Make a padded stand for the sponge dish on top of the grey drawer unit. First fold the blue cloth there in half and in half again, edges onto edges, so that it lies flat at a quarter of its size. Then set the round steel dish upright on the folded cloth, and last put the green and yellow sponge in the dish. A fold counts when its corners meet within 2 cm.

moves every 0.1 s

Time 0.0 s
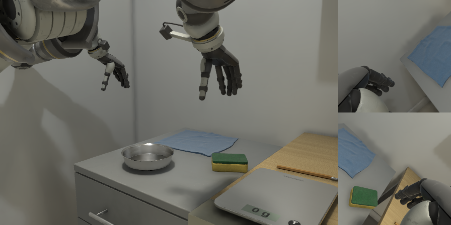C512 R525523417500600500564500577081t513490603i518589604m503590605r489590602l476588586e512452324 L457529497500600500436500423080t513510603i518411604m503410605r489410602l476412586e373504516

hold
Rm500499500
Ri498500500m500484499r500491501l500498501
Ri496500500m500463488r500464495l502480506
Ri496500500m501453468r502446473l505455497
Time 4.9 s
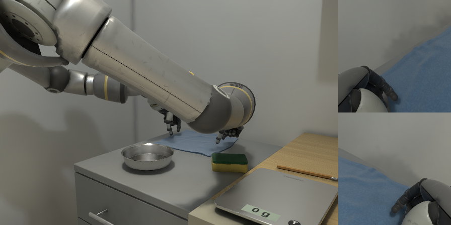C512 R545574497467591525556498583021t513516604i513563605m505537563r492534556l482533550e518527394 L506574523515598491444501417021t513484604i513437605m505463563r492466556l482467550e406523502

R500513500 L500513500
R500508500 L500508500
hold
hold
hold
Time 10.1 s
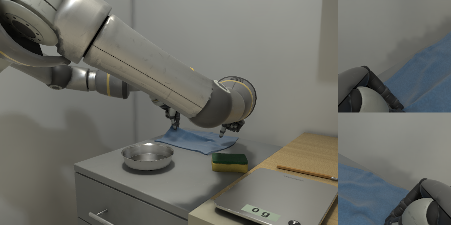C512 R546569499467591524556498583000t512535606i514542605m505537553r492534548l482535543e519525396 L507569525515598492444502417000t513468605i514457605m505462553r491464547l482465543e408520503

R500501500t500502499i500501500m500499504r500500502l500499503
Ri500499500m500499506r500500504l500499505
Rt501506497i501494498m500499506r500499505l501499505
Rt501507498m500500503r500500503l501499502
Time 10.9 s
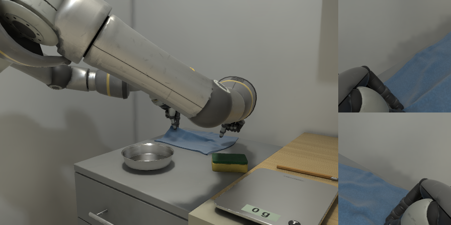C512 R546570499467591524556498583000t512535605i514543605m505537559r492534553l482533547e518525396 L507569525515598491444502417000t513468605i514457605m505462553r491464547l482465543e408520503

hold
Rt501504498i501496499
Rt500504498i500498499m500500501r500500501l500500501
Rm500500502
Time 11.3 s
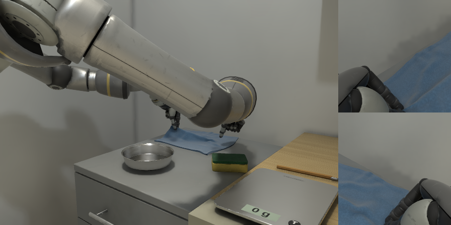C512 R546570499467591524556498583000t512534605i515542605m505536558r492534552l482533547e518525396 L507570525515598491444502417000t513468605i514457605m505462553r491464547l482465543e408520502

Rt500506498i500497499m500500501
Rt500504499i501500500
Rm500500501r500500501l500500501
Rt501505499
hold
Rt500504499i499500500
Ri499501500r500500501
Rt501505498i500499499
Rt501506498i501497499r499500500
Rt501504498i501499499m500500499r500500499
Rt500503499i500501500m500501500
Rt500504499m500500501r500500501
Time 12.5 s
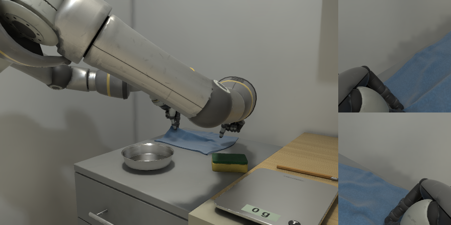C512 R546570499467591524556498583000t512533605i515541605m505537561r492534554l482533549e518525396 L507570525515598491444501417000t513468605i514457605m505462553r491464547l482465543e408520502

Ri499500500m500500501r500500501
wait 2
Rt501506498i501497499m500500499r500500499l500500499
Rt501506498m500500498r500500498
Rm500500497l500500498
Rt501505498i500498499r500500498
hold
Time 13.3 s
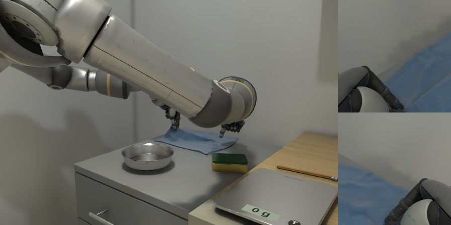C512 R546570499467591524556498583000t512533605i515542605m505537558r492534552l482533547e518525396 L507570525515598491444501417000t513468605i514457605m505462553r491464547l482465543e408520502

Rt501504499i500500499l501500500
Rt500503499i500501500m500500501r500500501l501500501
Rm500500502
Ri500502500r500500502l500500502
Rm500500502
Ri500501500
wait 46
R500501500499500499500t501503499i500502500 L498506497
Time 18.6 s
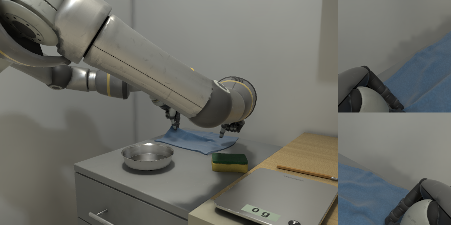C512 R546570499467591524556498583000t511533605i515541605m505537561r492534554l482533549e518525396 L507570525515598491444501417000t513468605i514457605m505462553r491464547l482465543e408520502

R500503501498500498500t500494500i499510502 L496512495499500501500
R500503501498500498500t500483500i498521502m500500501r500500501l500500501 L496515494
R501503501498500498500t500479500i498525501 L498513496
R501503500497500498500t501484499i499520499m500500501r500500501 L498512497
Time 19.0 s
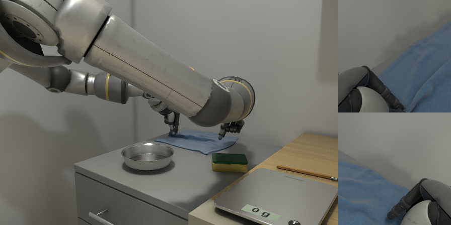C512 R546571499470593522556499583008t511523605i514552607m505536561r492534554l482533549e518525397 L506575523514599491444500417000t513468605i514457605m505462553r491464547l482465543e407523501

R500503501498501498500t501492499i500510497 L499509499
Ri500503498 L500506500
Rt501500500
Rt500501500
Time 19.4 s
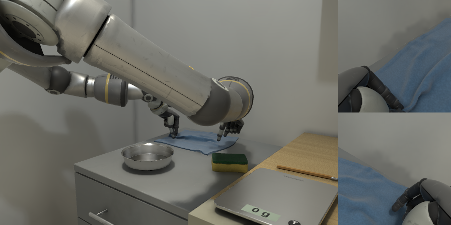C512 R546572499472594520557500582027t513512604i513566605m505536562r492534555l482533550e518525398 L506577523515598491444500417000t513468605i514457605m505462553r491464547l482465543e407524500

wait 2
Ri499499500
R501499500t500501501
R501498501
hold
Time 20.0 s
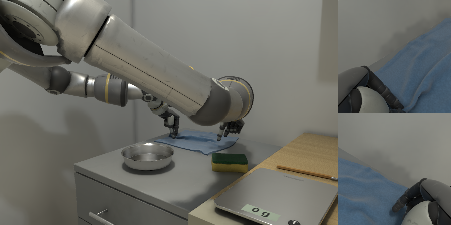C512 R547571499472594520557500582025t512514605i512565605m505536562r492534555l482533550e518525398 L506577523514598491444500417000t513468605i514457605m505462553r491464547l482465543e407524500

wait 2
R500500500 L499503499t500488495i502512495r500500501
L498503498t500500498i500499499m500501504r501502502l500500501
R500500500499500500500 L498504498t499513499i498483500m500502507r500501504l501501505
L498503498t498517499i496477500m500500506r500501505l501502506
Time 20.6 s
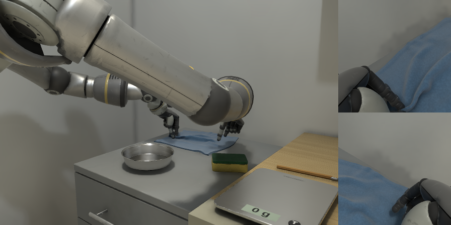C512 R546571499472594519557500582024t512514605i512565605m505536562r492534555l482533550e518524398 L506578522515598491444500417000t514470604i515455605m505464556r492465549l482466544e407524500

L498503498t499520500i497476499m500500505
L498503497t499516499i498482498m500500502l500501503
L498503497t499512499i498489498m500500503r500500502
L498502497t499509500i500498500l500500501
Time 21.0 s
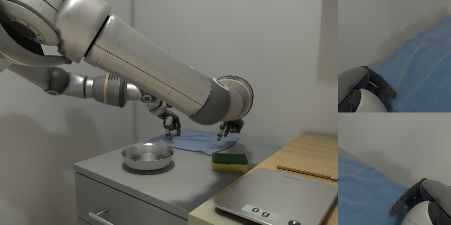C512 R546571499472594519557500582024t513514605i512565605m505536562r492534555l482533550e518524398 L505578521515598491444500417029t513488603i512430604m505464561r491466553l482468549e406525501

L497502498t499501501i501503501r500501502
R501500500 L498502498t500482499i502518500m500500499r500501500l500499499
L498502497t502464492i504532493m500500497r500500498l501500498
L498503497t505454482i506540483
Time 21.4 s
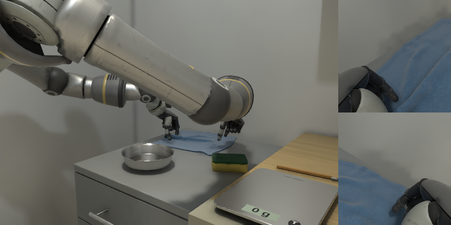C512 R547571499472594519557500582024t512514605i512565605m505536562r492534555l482533550e518524398 L504578520514598490444500417019t513483604i513439604m505463562r491467554l482467549e405525501

L498502498t503469487i504527488m500500497r500500498l501500498
L499499498t498521505i497480505m500500502r500500502l500500502
Lt499527505i497475505r500500502l500500502
L500499500t499531503i497472503
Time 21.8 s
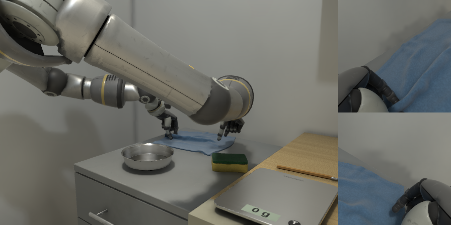C512 R547571499472594519557500582024t513514605i512565605m505536562r492534555l482533550e518524398 L504578519515598491444501417010t513476604i513443605m505463561r492466554l482467549e405525501

L501495502i499483500r500500501
L503489504i500496500r500500501
L506486507t500498500i501505500e505489504
L506490508t500492500i501508500
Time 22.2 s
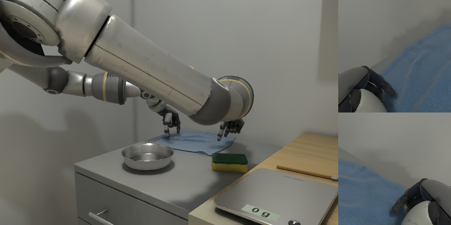C512 R547571499472594519557500582024t512514605i512565605m505536562r492534555l482533550e518524398 L505574521514599491444500417037t512496604i512429605m505463562r492466555l482467550e406523502

L504495506t500491500
Lt500494500
hold
Li500501500
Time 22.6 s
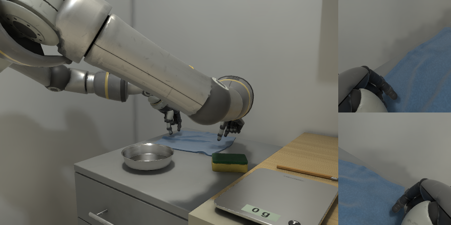C512 R547571499472594519557500582024t513514605i512565605m505536562r492534555l482533550e518524398 L506573522514599491444500417025t512487604i513434605m505463562r492466555l482467550e407522502

hold
hold
R500504500500497500500 L497504499499497500500
R499508499500493500500 L494506498499494500500
R499510500500493500500 L493508497499494501500
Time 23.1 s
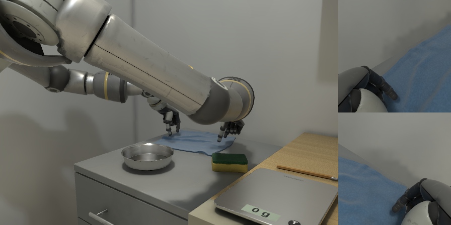C512 R547572499471594518554500584024t513514605i512565605m505536562r492534555l482533550e518524399 L505573522515598490446500416024t512487604i513435605m505463562r492466555l482467550e406523502

R499510500499494500500e500497506 L495508497500495501500
R499511500e504491505 L497510498500496500500
R501511499e506489502 L498511499
R502507499e504493501 L499508500
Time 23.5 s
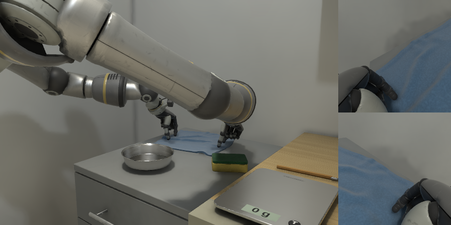C512 R546577499470594515548501588024t512514605i512565605m505536562r492534555l482533550e519521401 L503578521515598491452499412024t512487604i513435605m505463562r492466555l482467550e406525500

R500503499
hold
R500503500 Lt500499500
Rt500499499
Rt499502499i500498500 Lt500498500i500501500
Rt500505500i500495500 Lt500495500i500504500
